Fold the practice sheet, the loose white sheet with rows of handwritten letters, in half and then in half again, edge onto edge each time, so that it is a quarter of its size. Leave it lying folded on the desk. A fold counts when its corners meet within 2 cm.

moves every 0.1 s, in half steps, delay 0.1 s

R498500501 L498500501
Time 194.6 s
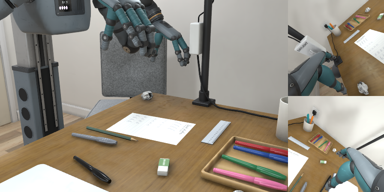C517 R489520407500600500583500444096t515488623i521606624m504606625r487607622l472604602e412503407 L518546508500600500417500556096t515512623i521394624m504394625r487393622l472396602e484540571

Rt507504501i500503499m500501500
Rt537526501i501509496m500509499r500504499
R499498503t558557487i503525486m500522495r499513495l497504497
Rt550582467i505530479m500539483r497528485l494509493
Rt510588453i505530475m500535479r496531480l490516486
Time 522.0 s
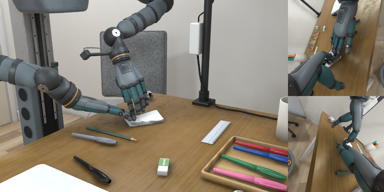C517 R466588450516599499585487551030t555604574i527644597m504654602r482645598l460623585e377521438 L486575479515597517468488594080t515500625i521406626m504406626r488405622l472405607e515499538

R499500503491500495500
hold
hold
hold
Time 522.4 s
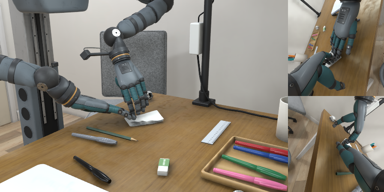C517 R467588450519598494585487552030t555604574i527644597m504654602r482645598l460623585e376521440 L486575479515597517468488594080t515500625i521406626m504406626r488405622l472405607e515498538

R500504500
R500508500
R499510503
R499512503
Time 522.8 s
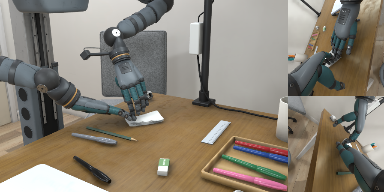C517 R467589450520598494585486552030t555604574i527644596m504654601r482645598l460623585e377522440 L486575479515597517468488594080t515500625i521406626m504406626r488405622l472405607e515498538

R498512501
hold
R496508502
R496510502
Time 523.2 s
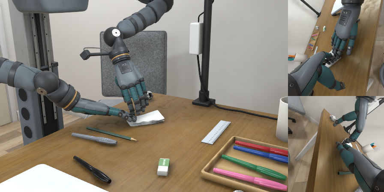C517 R467590450521598495584485551032t555604574i526646594m504655599r482645598l460623585e377522440 L486575479515597517468488594080t515500625i521406626m504406626r488405622l472405607e515498538

R496510502
hold
hold
R497510499 L499502503
L499506503
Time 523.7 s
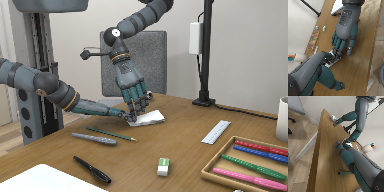C517 R467590450522597495584484551032t555604574i526646593m503656599r482645598l460623585e377522440 L486575479515597517468488594080t515500625i521406626m504406626r488405622l472405607e515498538

R496512502 L499508503
L499510503
L499512503
R496512500 L500512504502498499500i501499499
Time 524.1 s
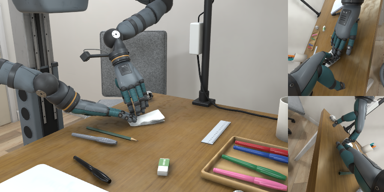C517 R467591450522597495584483551033t555604574i526647593m503656598r482645598l460623585e377522440 L486576479516597517468489594079t515500625i520406626m504406626r488405622l472405607e514499538

hold
R496512500 Li502498499
hold
R496514502 Li502497500
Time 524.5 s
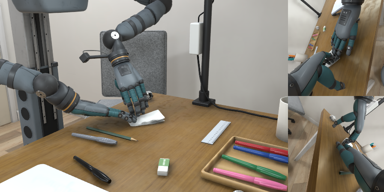C517 R467591450523597495584483551033t555604574i526647592m503657598r482645598l460623585e377522440 L486577478516597516468490594079t515500625i520407625m504406626r488405622l472405607e514500538

hold
Li503497501
hold
Li503496500
hold
R496514500 L503510505
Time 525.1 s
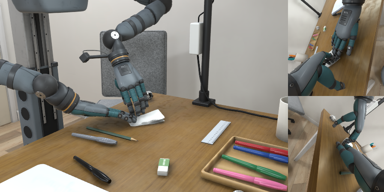C517 R467591450523597495584482551033t555604574i526647592m503657597r482645598l460623585e377522440 L486577478517597516468491594079t515500625i521407626m504406626r488405622l472405607e514500538

L505510506
L508510507i503495500
L510510507
R496514502 L511510508
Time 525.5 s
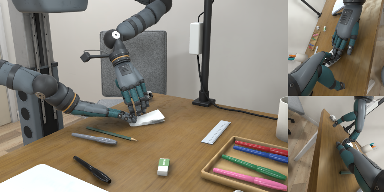C517 R467591450523597495584482551033t555604574i526647592m503657597r482645598l460623585e377522440 L487577478516597515468491594079t515500625i523407626m504406626r488405622l472405607e514500539

L512512507i500495499
L512512507i499495499
L515510508
L518510509i498495499
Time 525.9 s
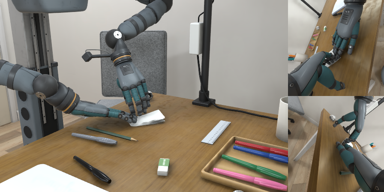C517 R467591450523597495584482551034t555604574i526648591m503657597r482645598l460623585e377522440 L487577479516598515469491595080t515500625i524406626m504406626r488405622l472405607e515499540

R494516501 L518510509i497496499
L518510509
L519510509i496498499
L519510509i495499499
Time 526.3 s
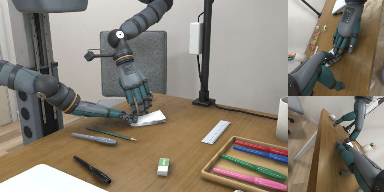C517 R468592450523597495585482550034t555604574i525648591m502658596r482646597l460623585e378522440 L489577479516598515469490595081t515500625i524403625m504406626r488405622l472405607e515498541

L519510509
R491516500 L520510510i494500500
L522510509i494501501
L522512509i494502501
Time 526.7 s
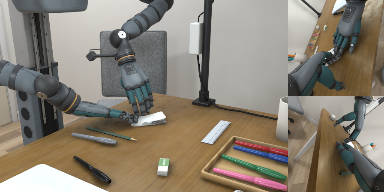C517 R468592450523597495585483550035t555604574i525649590m502658595r482646596l460623585e378522440 L490577480515598515470490595082t515500625i523402624m504406626r488405622l472405607e516498542

L523512511i494503501
R489516501 L526512512i493503500
L525512510i494504500
R488518499 L524512513i494505500
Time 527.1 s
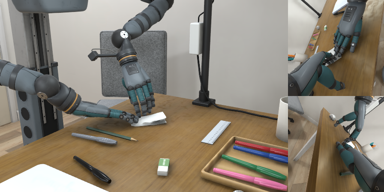C517 R468592450523597495585483550035t555604574i525649590m502659595r482646596l460623585e378523441 L491577480515598514471491595081t515500625i522403625m504406626r488405622l472405607e516497543

hold
Li496505501
Li497506501
hold
Li497507501
hold
Li498508501
hold
Li498508500
Li498508500
L510510511
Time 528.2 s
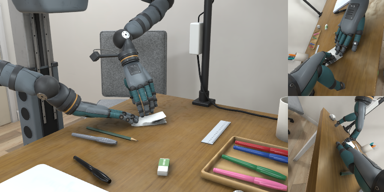C517 R468592450523597495584482550035t555604574i525649589m502659595r482647596l460623585e378523440 L493577480516598515470491595081t515500625i520404625m504406626r488405622l472405607e516497543

L506506508i498509501
L503502505
L501498502
R487512501 L497492499
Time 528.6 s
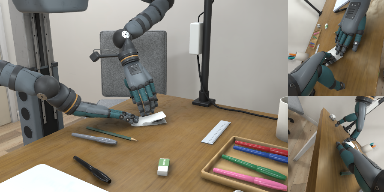C517 R468592450523597495584482551035t555604574i526649589m502659595r482647596l460623585e378522440 L493577480516597516468490594078t515500625i519408625m504406626r488405622l472405607e516497542

R491500504 L496488500i500503501
R495490504 L498484501i501498500
R500482504 L499484503i502494500
R502478504 L502486504
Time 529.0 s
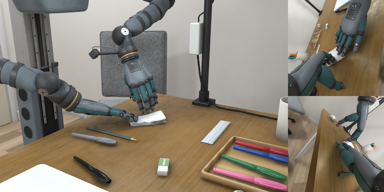C517 R468590451521598495585485551032t555604574i526646594m503655599r482645597l460623585e377522441 L493574479516597518468488594077t515500625i519411626m504406626r488405622l472405607e516496542

R501478502 L504486503498502501500i501496500
R497472499502500504500 L506484504
R491456491 L509482505499504503500
R500512504499500498500 L496506500500500500500
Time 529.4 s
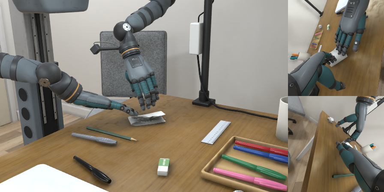C517 R468584450519598495585487551030t555604574i527644597m504654602r482645598l460623585e377522440 L494571480515597517469489594079t515500625i521406626m504406626r488405622l472405607e517494543

hold
hold
hold
hold
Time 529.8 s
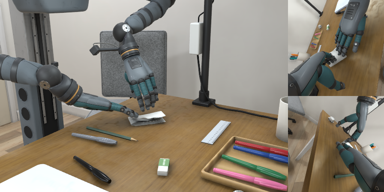C517 R468587451520598494585486551030t555604574i527644597m504654602r482645598l460623585e377522441 L494572480516597517469489594079t515500625i521406626m504406626r488405622l472405607e517495543

hold
R498494501 L502496504
R497488504 L506492504498502501500
R497480504501500502500 L509490505496504502500
R496472502 L509488505
R492466493501500502500 L509488505498504501500
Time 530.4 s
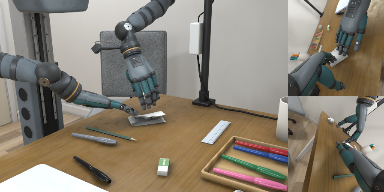C517 R468584451519598495585486551030t555604574i527644597m504654602r482645598l460623585e376522441 L495570480515598515470490595079t515500625i521406626m504406626r488405622l472405607e518493545

R489464485503500501500 L511490504496504502500
R490470483503500501500e494480472 L512492503496504502500
R490482483504500503500 L512494501
R492490477 L514494502498502501500
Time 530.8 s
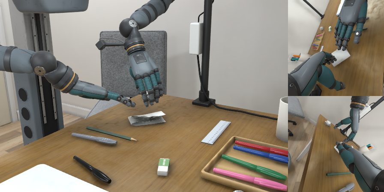C517 R466577449518598496585486551030t555604574i527644597m504654602r482645598l460623585e374518437 L497568480514598513473491596079t515500625i521406626m504406626r488405622l472405607e519491548

R496494473501498502500 L515494504496504502500
R500496471501496502500 L517494503497504504500
R502498471 L517494503
R508498465502498499500 L518492500498502501500
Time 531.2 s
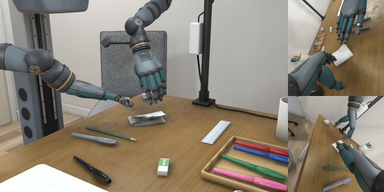C517 R465576444517599498584487552030t555604574i527644597m504654602r482645598l460623585e374515433 L500567481514598511475493597079t515500625i521406626m504406626r488405622l472405607e520488551

R514498458502496499500 L516492501498504501500
R519498456500494500500 L515494499499502503500
R524498453 L518498500499502503500e504484500
R528496451498496501500 L520498500
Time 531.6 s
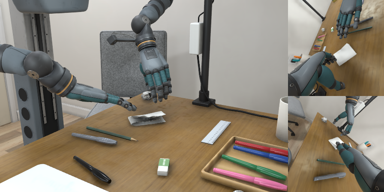C517 R468575434517599499583486555030t555604574i527644597m504654602r482645598l460623585e379515429 L505566480512599510477493597079t515500625i521406626m504406626r488405622l472405607e520486553

R532496450498494501500 L518496500499502503500
R536498445500494500500 L518496500
R540498444499494498500 L518498500500502500500
R543498445 L517498499500504500500
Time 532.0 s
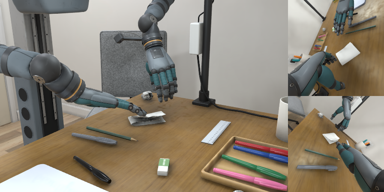C517 R475575422516599500580487558030t555604574i527644597m504654602r482645598l460623585e389516426 L509565480510599509479493597079t515500625i521406626m504406626r488405622l472405607e521483554

R545498446498496501500 L516496497499502503500
R548498447500496500500 L514498498499502503500
R549498448499496498500 L515498499
R546500452 L515500499
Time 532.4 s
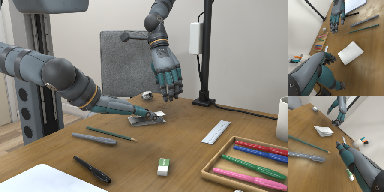C517 R486575410517599501578486561030t555604574i527644597m504654602r482645598l460623585e404516423 L513565479509599509481493598079t515500625i521406626m504406626r488405622l472405607e521481554

R541500461498498501500 L512500501500502500500
R523498478 L504500500
R506498495
hold
